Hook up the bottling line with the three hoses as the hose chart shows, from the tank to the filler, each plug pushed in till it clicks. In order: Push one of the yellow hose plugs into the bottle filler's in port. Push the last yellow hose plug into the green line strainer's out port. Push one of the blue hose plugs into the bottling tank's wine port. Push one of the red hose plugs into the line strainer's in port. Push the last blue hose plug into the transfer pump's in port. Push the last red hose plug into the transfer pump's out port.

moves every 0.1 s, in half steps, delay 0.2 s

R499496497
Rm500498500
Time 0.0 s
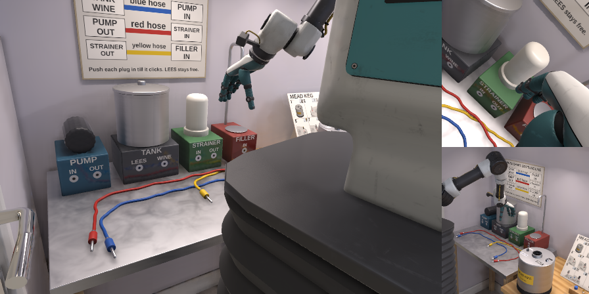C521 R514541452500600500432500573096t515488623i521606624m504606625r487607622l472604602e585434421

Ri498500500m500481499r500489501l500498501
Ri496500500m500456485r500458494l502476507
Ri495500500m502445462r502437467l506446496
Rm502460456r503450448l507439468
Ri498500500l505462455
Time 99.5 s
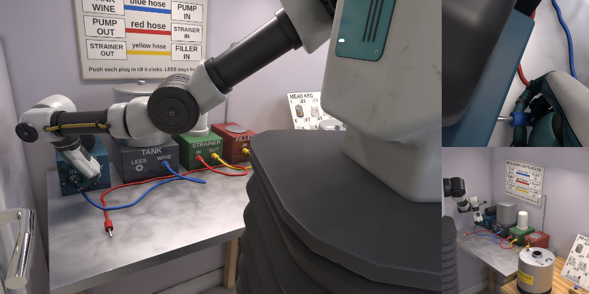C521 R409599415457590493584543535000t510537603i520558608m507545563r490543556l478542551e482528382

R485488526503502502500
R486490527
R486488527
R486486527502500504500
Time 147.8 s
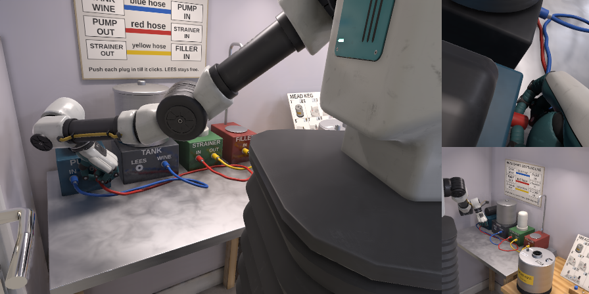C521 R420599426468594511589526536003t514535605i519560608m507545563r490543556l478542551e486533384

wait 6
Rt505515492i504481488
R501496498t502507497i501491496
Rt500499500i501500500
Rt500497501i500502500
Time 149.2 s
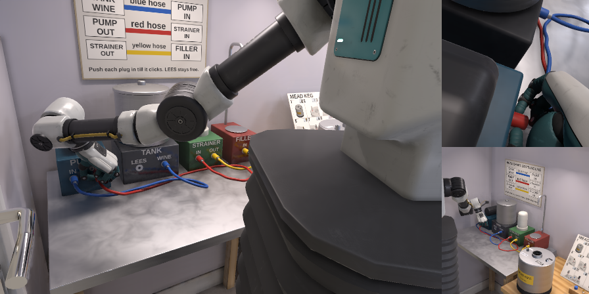C521 R420599426468594511589526536011t514529606i518565608m507545564r490543556l478542551e486533384

Rt502499500i499500500m500500506r501497504l501498504
R507496493500494500500i500498500m500501504r501498504l501499504
R512494489500488500500m500500502l501500504
R516494484500482500500m500500502r500500502
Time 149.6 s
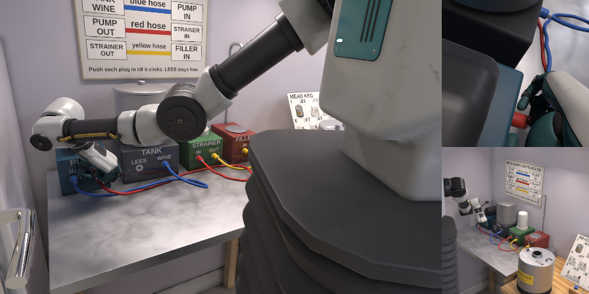C521 R420599426468594511589526537018t516524606i517570608m507543572r490540562l479539556e487534384

R516494480500480500500r499500502
R512494482500484500500l500500501
hold
Rr500501501
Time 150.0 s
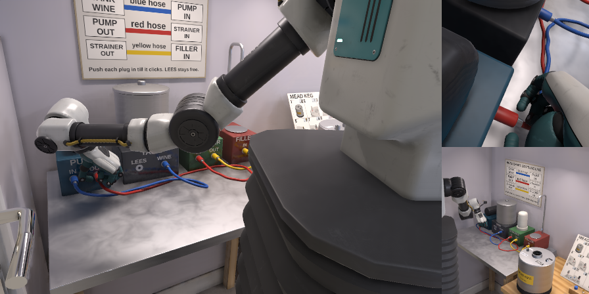C521 R422598422467594506584526548018t516524606i517570608m507543574r490539565l479540559e493540383

hold
R503496499
hold
hold
Rt501505500i500495500
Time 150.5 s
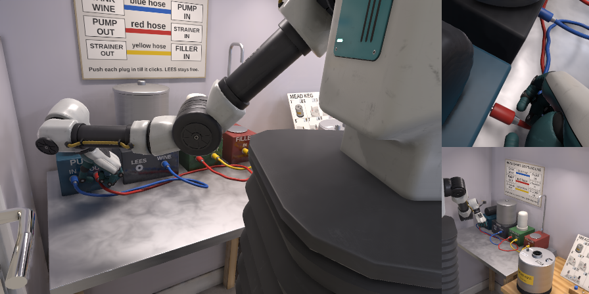C521 R422598422467594506584526548018t516524606i517570608m507543574r490540566l479539560e493540383

hold
Ri501495500
Ri501495500
Rt500501500i500495500
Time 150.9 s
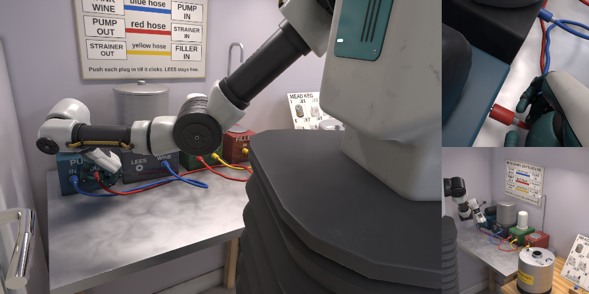C521 R422598422467594506584526548011t517529606i518565608m507543574r490540566l479539560e493540383

Rt500502500i500495500
Rt500503500i500495500
Rt500504500i501495500
Rt500504500i501495500
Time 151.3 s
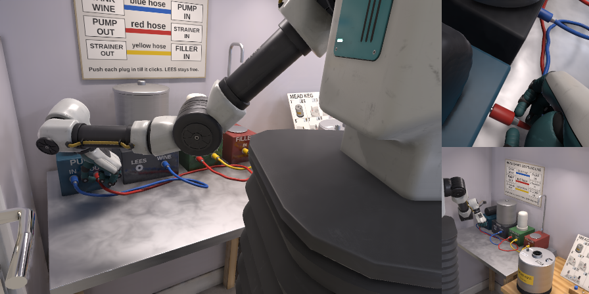C521 R422598422467594506584526548005t517531606i518559608m507543574r490540566l479539560e493540383

Rt500504500i500500499
R501496498502500501500t500503500
Rt501504497i501493496m500500499r500500499l500500499
Rt502511493i503485492m500500497r500500497l500500498
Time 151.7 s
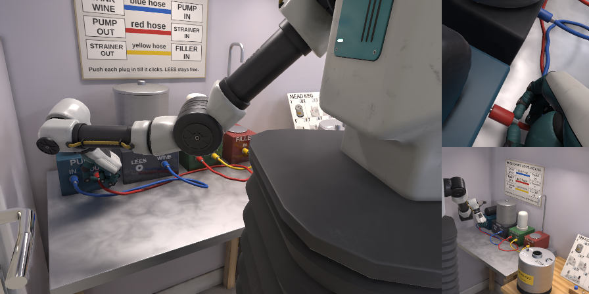C521 R422598422467594507584526548001t517535607i518558608m507543574r490540566l479539560e494540383

Rt503517489i505480488l501500497
Rt502519488i504481487m500500497r500500497
Rt502519489i504481488m500500497r500500497l501501498
Rt502519488m500500497l501500498
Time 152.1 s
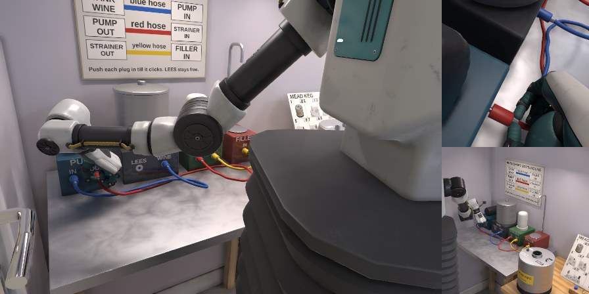C521 R423598422467594507584526548000t518535606i519554607m507543571r490540563l479539557e494540383

Ri504481487m500500497r500500497l500500498
Rt502520487i504480486m500500497l500500498
Rm500500497r500501497l500500498
R497496501500500500500
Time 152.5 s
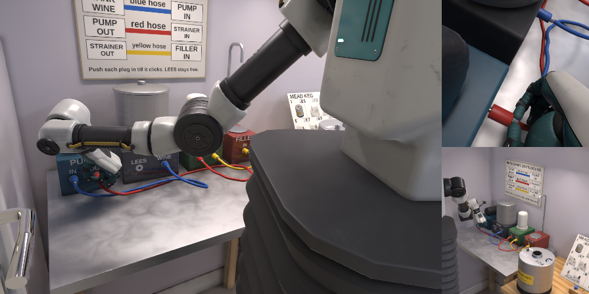C521 R423598422467594507584526548000t518536606i519554608m507544567r490540560l479540554e494540383

R496496502m500500497r500501498l500501498
R494494508
R492494512500500500500
R492494516t503520487m500501499r500501499l500501499
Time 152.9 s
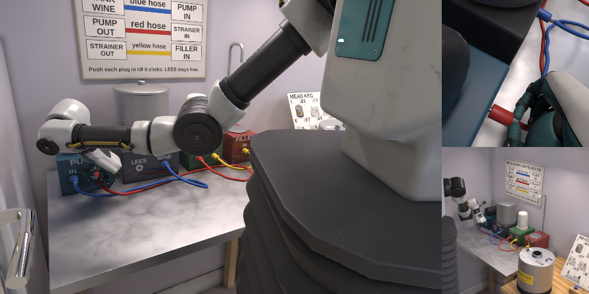C521 R423598422467594507584526548000t518536606i519554608m507544564r490541557l478541552e493540383

R489496519502502501500
R488496521
R488494521m500501500r499501499
R486494524502502501500
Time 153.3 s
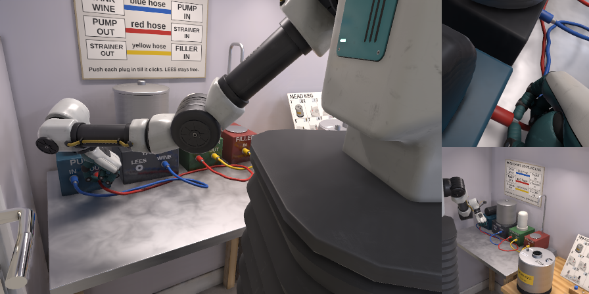C521 R422598423468594507584525548000t517536606i519555608m507544563r490542556l478542551e491538384

R484494528503502502500
R486492527
R489492524
R491492520
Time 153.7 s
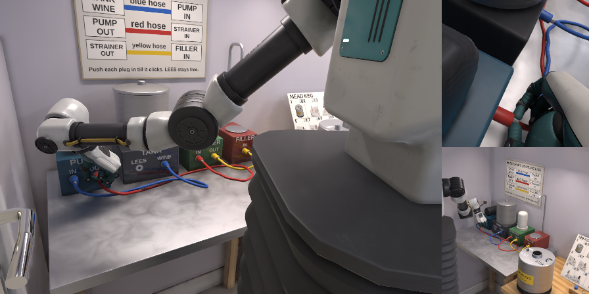C521 R422598423468594507585525547000t517536606i519555608m507545563r490543556l478542551e491538384

R494492515
hold
R494492515
hold
